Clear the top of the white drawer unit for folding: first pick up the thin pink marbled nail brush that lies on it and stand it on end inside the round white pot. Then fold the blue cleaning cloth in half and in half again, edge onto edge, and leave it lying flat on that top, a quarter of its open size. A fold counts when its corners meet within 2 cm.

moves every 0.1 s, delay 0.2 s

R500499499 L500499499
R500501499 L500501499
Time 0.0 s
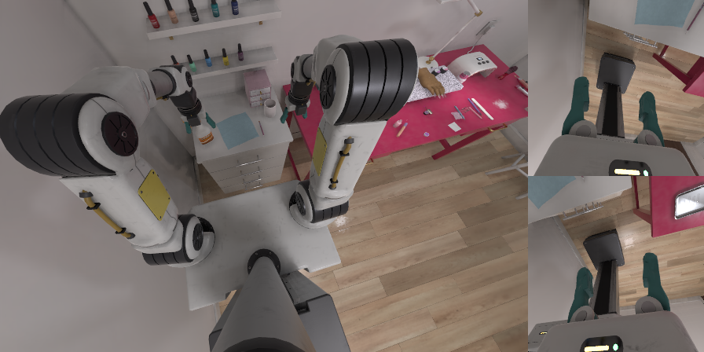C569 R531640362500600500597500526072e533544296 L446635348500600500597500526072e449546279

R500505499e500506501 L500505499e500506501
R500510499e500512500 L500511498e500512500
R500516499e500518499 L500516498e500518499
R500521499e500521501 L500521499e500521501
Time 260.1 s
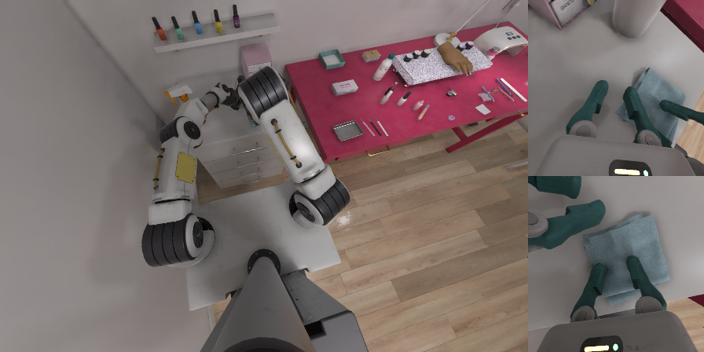C570 R491679394496586551595488528030e501572320 L482674412551573545568497427022e444606317

L501499488497500497500
L501499489497500497500
L502499490
L501499494498501499500
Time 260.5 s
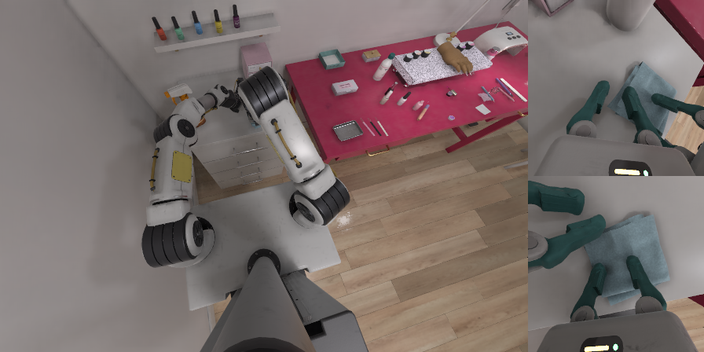C570 R491679394496586551595488528030e501572320 L483674408554573541568490428019e441603316

L501498497499501499503
L501499499500500500503
L500499499500500500503
L500499499500500500503
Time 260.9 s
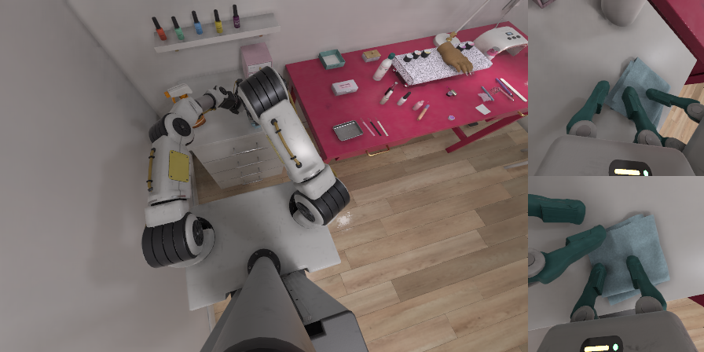C569 R487681396496586551595488529030e498573322 L479675407556573540568487428019e436603317

L500499499500500500496
hold
hold
L500499499500500500506
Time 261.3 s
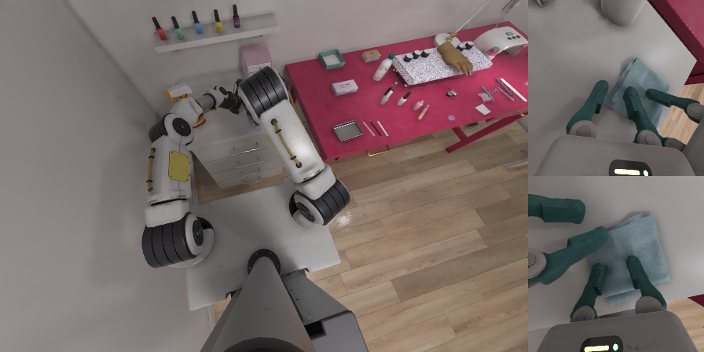C569 R487681395496586551595488529030e498573322 L479675407556573540568487428022e436603317

hold
hold
L500501499
L500504498
L500506498
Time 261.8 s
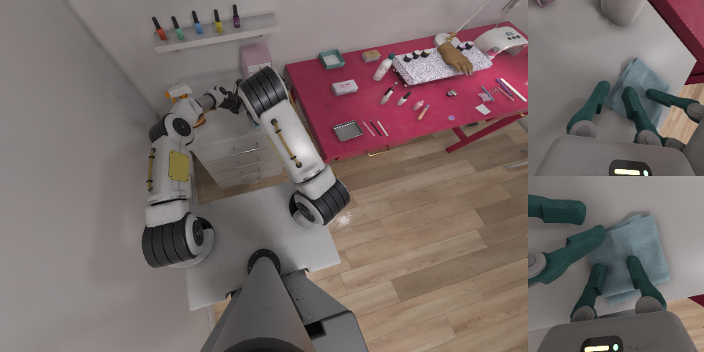C569 R487681395496586551595488529030e498573322 L479675407556573540568487428018e436603317

L500508498
L501508498
L501507498
L500505498
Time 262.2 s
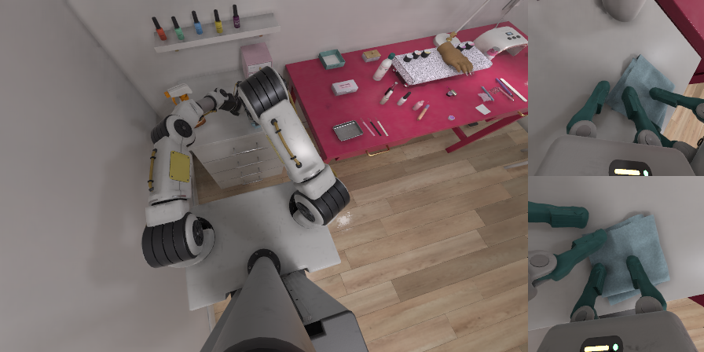C569 R487681395496586551595488529030e498573322 L479679407556573540568487428018e436605317

L500505499
hold
L500500499
hold
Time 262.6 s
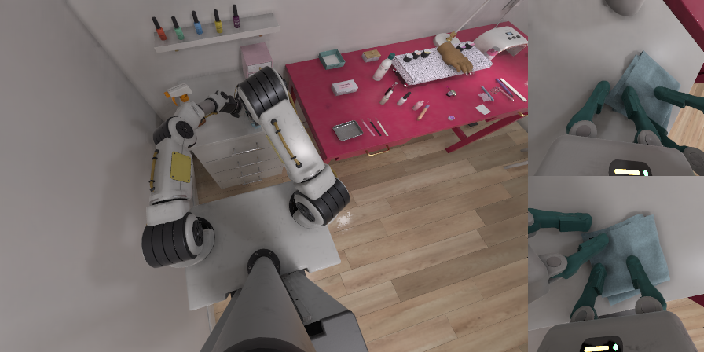C569 R487681395496586551595488529030e498573322 L479681406556573540568487428018e437607317

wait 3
L501500498500500500492
L501500497
L502499497
L502499497
hold
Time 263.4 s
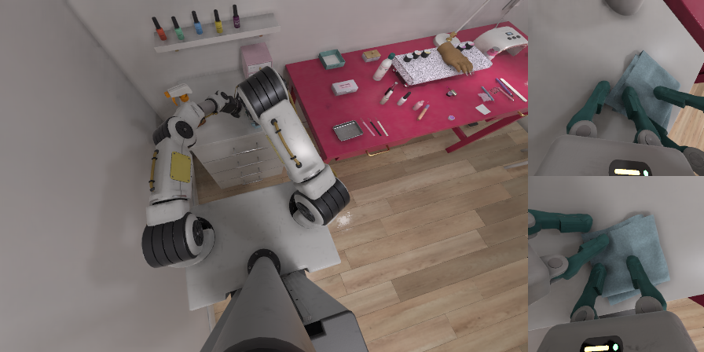C569 R487681395496586551595488529030e498573322 L480681406556573540568487428013e436607317

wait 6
L501499498500500500495
L502499497500500500495
L501499497500500500495
hold
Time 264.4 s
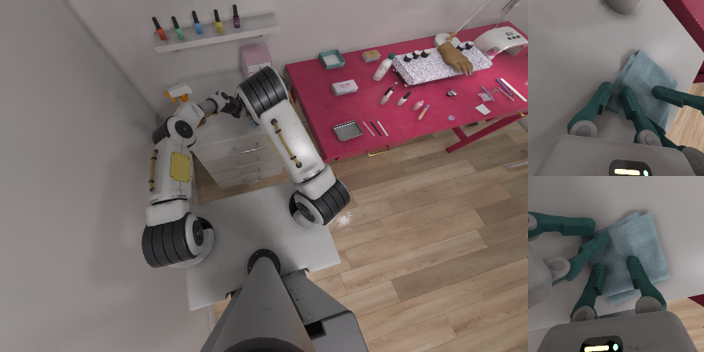C569 R487681395496586551595488529030e498573322 L480681406556573540568487428010e436606317

L500499499501500500507
hold
L500499499500500500500
hold
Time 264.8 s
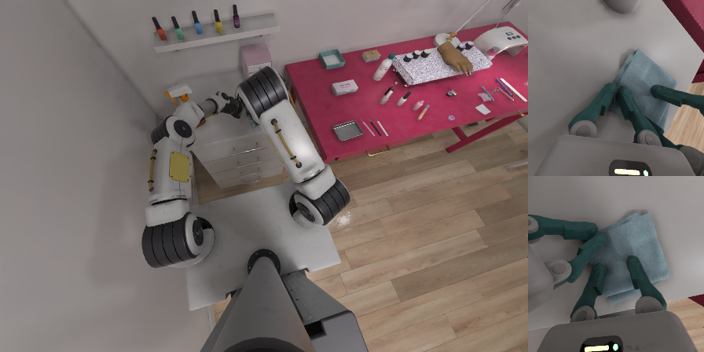C569 R487681395496586551595488529030e498573322 L480681405556573540568487428001e436606317

hold
L501499499500500500497
hold
hold
L500499499500500500509
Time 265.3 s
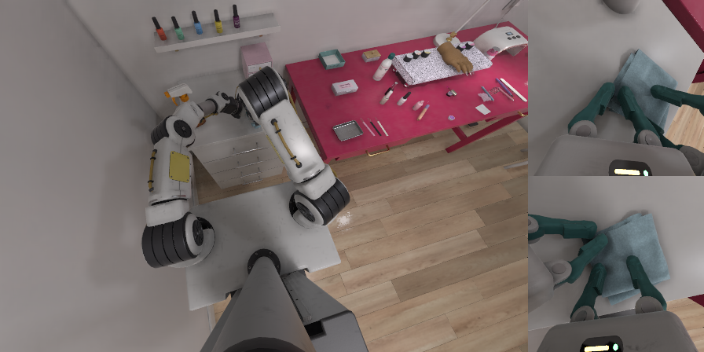C569 R487681395496586551595488529030e498573322 L480681405556573540568487428006e436606317

hold
hold
hold
hold
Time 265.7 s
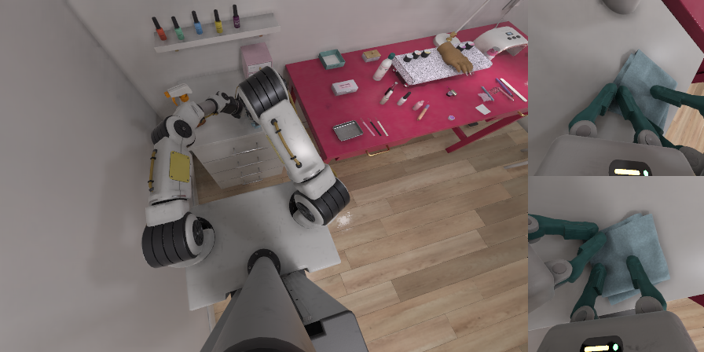C569 R487681395496586551595488529030e498573322 L481681405556573540568487428001e436606317

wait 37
L500499498499500499500
L501499498498500498500
L501499498498500498500
L502499498498500498500
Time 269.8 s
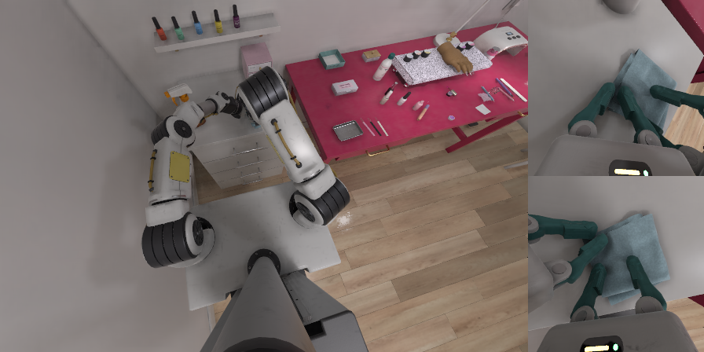C569 R487681395496586551595488529030e498573322 L481681405557573539568486428005e436606317

L501499497498500498500
L501498497498500498500
L501498498
hold
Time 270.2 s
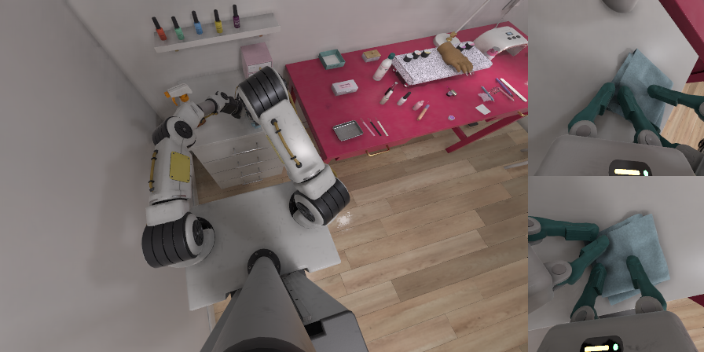C569 R487681395496586551595488529030e498573322 L481681404559572537568482429005e436607317

hold
hold
L499497499500500500504
L499495500500500500505
L499493501
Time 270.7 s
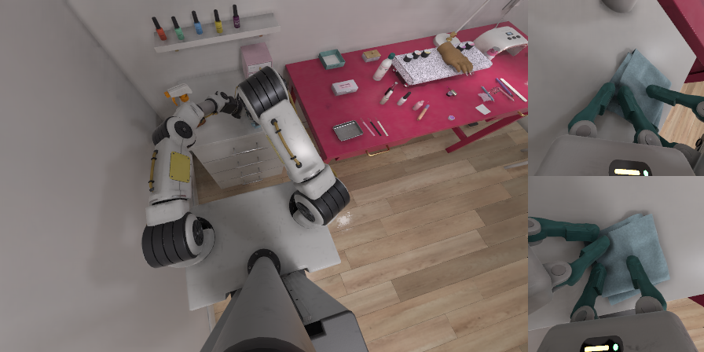C569 R487681395496586551595488529030e498573322 L481681404559572537568481429005e436607317

L500492501500500500507
R501499499 L499492501
R501497499 L498492500500500500503
R502494499 L498492500
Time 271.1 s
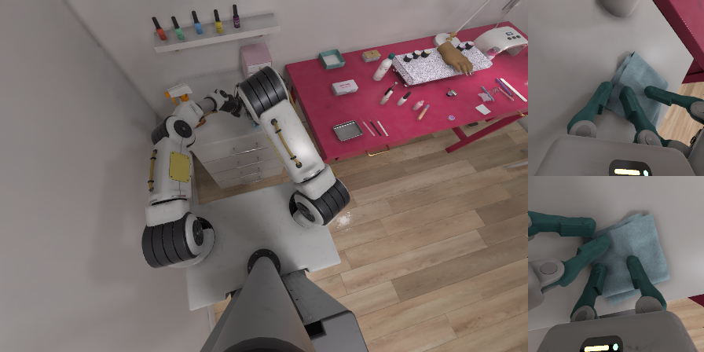C569 R487681395496586551595488529030e498573322 L481678405559572537568481429012e436606317

R503491499 L499492500
R504489499 L499493499
R504488500 L498493498500500500504
R505488501 L497494498500501500500
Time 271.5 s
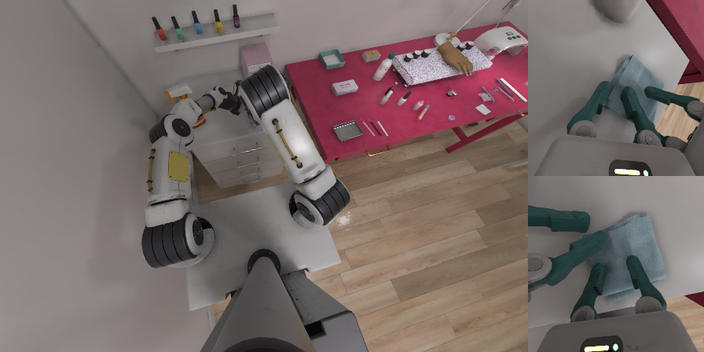C569 R488679395496586551595488529030e499572321 L480676405559572536568480429015e436604317

R506490502499501500500 L496495498501502501500
R509491503497501500500 L495496497501503502500
R512493504495500501500 L495496497502504502503
R514494506493500501500 L496497497502505503500
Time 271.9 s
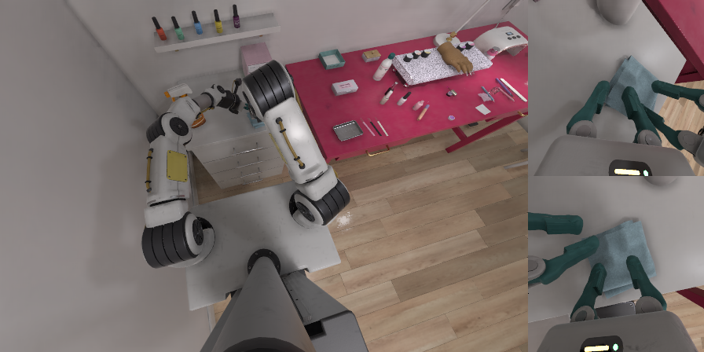C569 R490674396496586550595488529030e501569320 L479674405559572536567481428019e435602317

R514494508492501501500 L497497497502505503500
R513494508491501501500 L498498496502505503500
R512494508491501501500 L500499495502505502503
R508495506493500501500 L502500494502505502500
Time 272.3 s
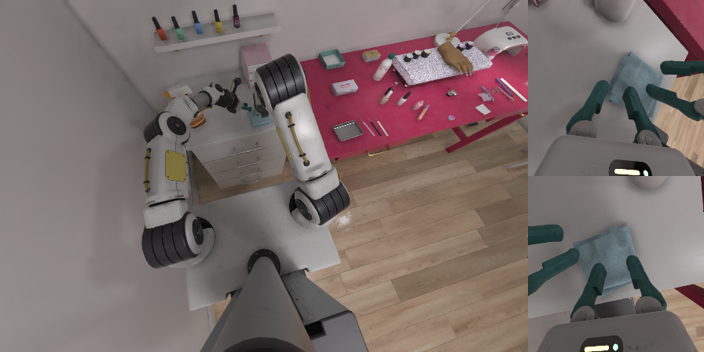C570 R499671397496590543596491528030e511566321 L481671403559574534562485423022e437600315

R506495505494500501500 L503499492502505502500
R504496504495500500500 L503499490502505502500
R503496504495500500500 L504499488502505502500e501493499
R503497504495500500500 L505500487502505502500
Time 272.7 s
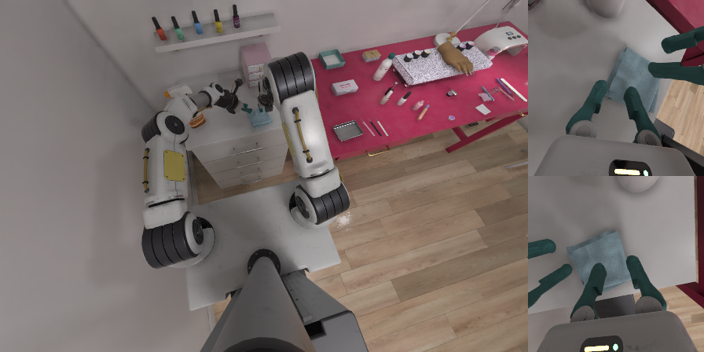C570 R503669400495594532596495528030e515568324 L482671401559574532557490418025e437599315

R502497504495500500500 L506500486502505502503
R502497504496500500500 L507500486502505502500
R502497504496500500500 L508501486502506502504
R501498503496500500500 L508501485502506502500
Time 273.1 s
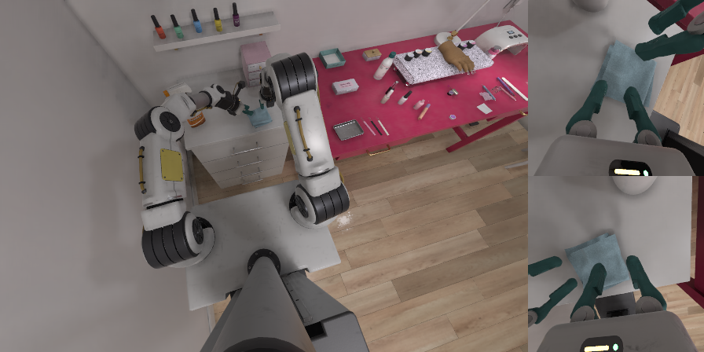C569 R503667405496597526597497525030e513569329 L482671400560575528549494413025e432593319

R500498503497500500500 L507501485501505502500
R500498502498500500500 L507501486501505501500
R500498502498500500500 L507501488502504501500
R500499502498500500500 L507502488502504501500
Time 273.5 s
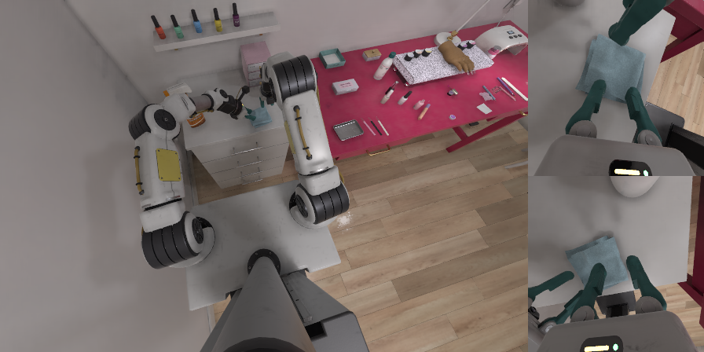C569 R503667407496598520597499526030e513572331 L485672394559576525542497409029e431591318

R500499502498501500500 L506501489501504501504
L503500493
hold
L500499498
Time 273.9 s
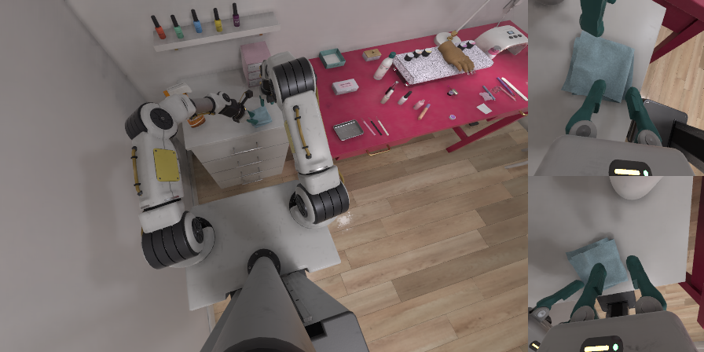C569 R503667408496598517597499525030e513574332 L488672390560577524537500407029e430589317

hold
L500499499500500500497
hold
hold
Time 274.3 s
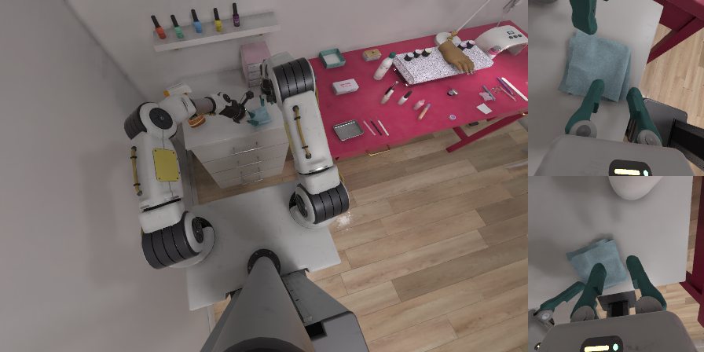C569 R503667408496598517597500525030e513574332 L488672389560577523536500407033e430589317

L500500498500502500505
L499501497499504500490
L499501497498505499500
L499502497497505499500
L500503497498504499500
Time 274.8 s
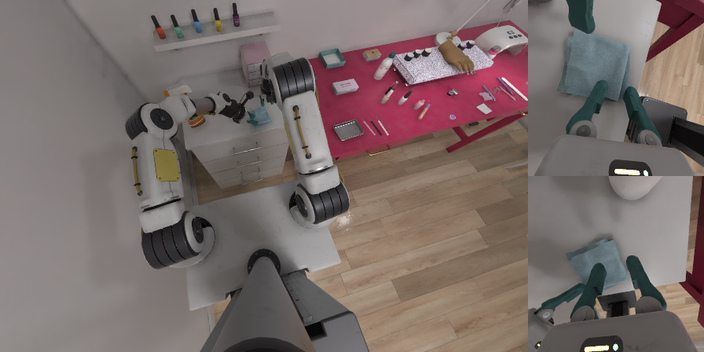C569 R503667408496598517597500525030e513574332 L488673388561577520533499406023e430590318

L500503497499503500500
L500504498
L500505499499500500504
L500505499
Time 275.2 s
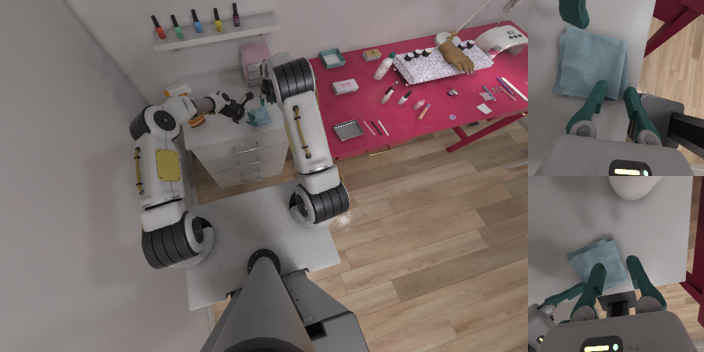C569 R503667408496598517597499525030e513574332 L488674388562577515528496404023e430592318

L500504499
L500504498501500500500
L500504498501500500503
L500502499500500500495
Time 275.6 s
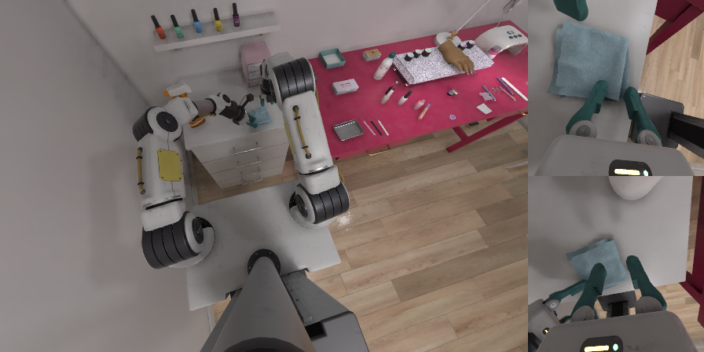C569 R503667408496598517597500525030e513574332 L488677388562577515528495404027e431594319

hold
hold
hold
hold
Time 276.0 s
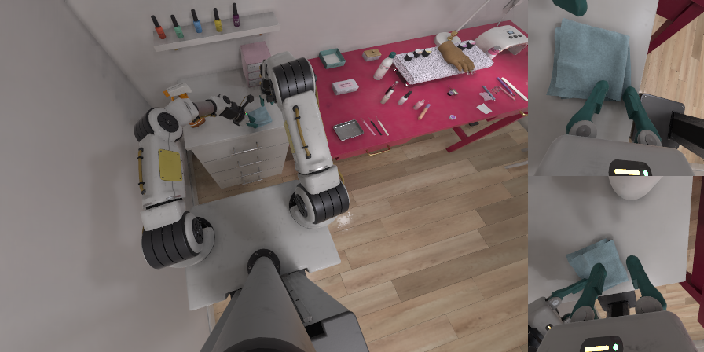C569 R503667408496598517597500525030e513574332 L488678388562577515528496404022e431595319

hold
L499499500498500499496
L498499501497500499490
L498498502496500499490
L499498501497500499500
L500499501498500499500
L500499501499500499497
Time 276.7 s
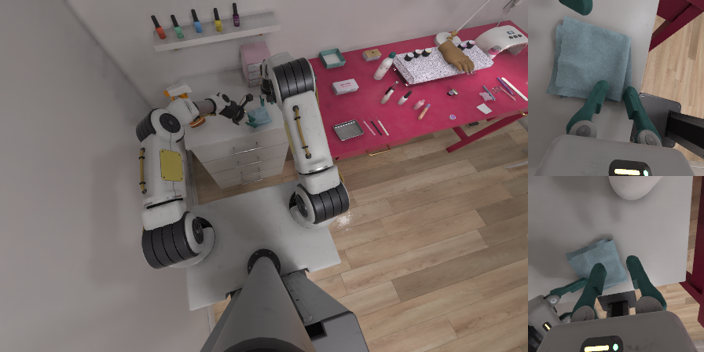C569 R503667408496598517597499525030e513574332 L488678388563577512528492404022e431596319

hold
L499499500
hold
hold
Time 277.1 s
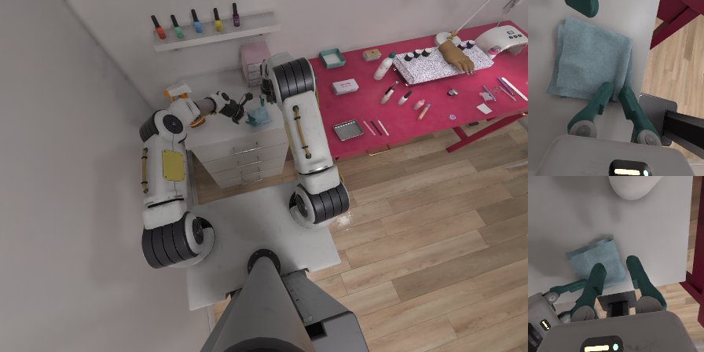C569 R503667408496598517597500525030e513574332 L488678389564576510528489405009e432598320

hold
L500499500502500501497
L500499500504500501500
L500499500503500501500
L500498500
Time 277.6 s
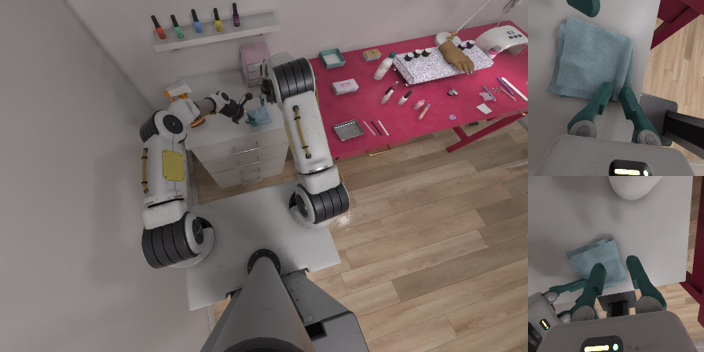C569 R503667408496598517597499525030e513574332 L487678389564576511528490404009e432598320

hold
hold
hold
L500499499501500500490
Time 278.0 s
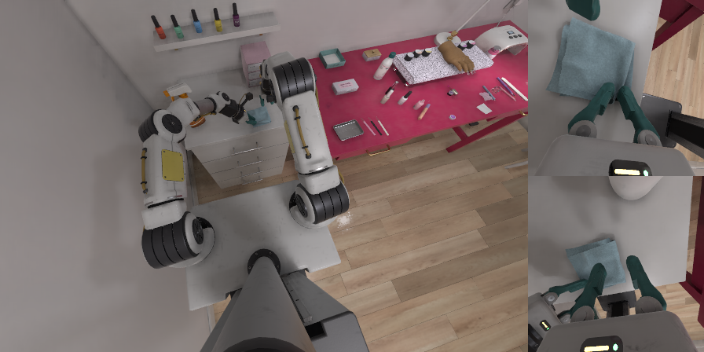C569 R503667408496598517597500525030e513574332 L487677390563577513528493404005e432597320

hold
L500499499500500500500
hold
hold
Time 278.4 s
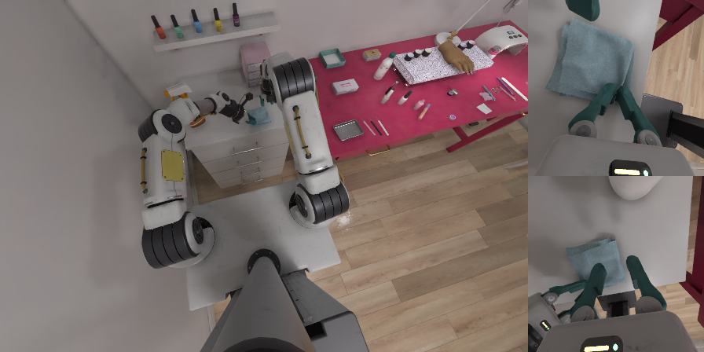C569 R503667408496598517597499525030e513574332 L487677390563577513528494404002e432597320

hold
hold
hold
hold
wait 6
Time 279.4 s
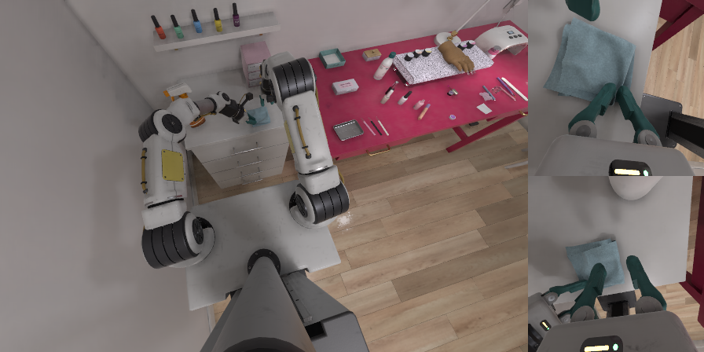C569 R503667408496598517597499525030e513574332 L487677390563577513528493404002e432597320

hold
hold
hold
hold
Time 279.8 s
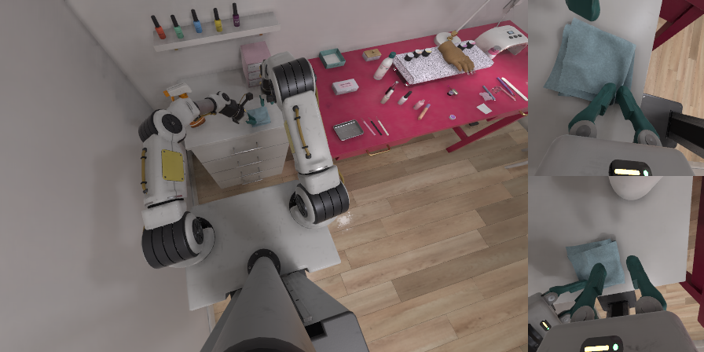C569 R503667408496598517597500525030e513574332 L487677390563577513528493404002e432597320

hold
hold
hold
hold
